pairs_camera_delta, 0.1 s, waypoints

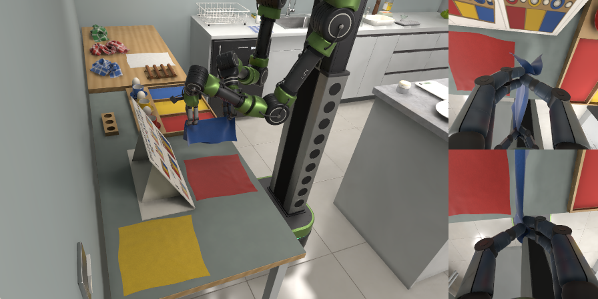R 22 -141 1385, -8 80 60, -36 -58 73, 0, tips 0 -5 141, 12 7 144, -12 7 144. L -141 -116 1326, -8 80 59, -35 -58 74, 0, tips 0 3 141, 12 -6 144, -12 -9 144. Base. Camera 1685, 8 -80 -60

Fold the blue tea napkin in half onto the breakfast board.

R: position x=+1 y=+0 z=+0 rotation rx=+0.1 ry=-0.1 rz=+0.2 thumb thumb_x=+0 thumb_y=+15 thumb_z=-8 index index_x=+0 index_y=-14 index_z=-7 middle middle_x=+0 middle_y=-14 middle_z=-6 | L: position x=+0 y=+1 z=-1 rotation rx=+0.0 ry=-0.3 rz=-0.2 thumb thumb_x=+0 thumb_y=-15 thumb_z=-9 index index_x=+0 index_y=+12 index_z=-6 middle middle_x=+0 middle_y=+13 middle_z=-6 | base forward=-2 left=-97 turn_left=-0.1
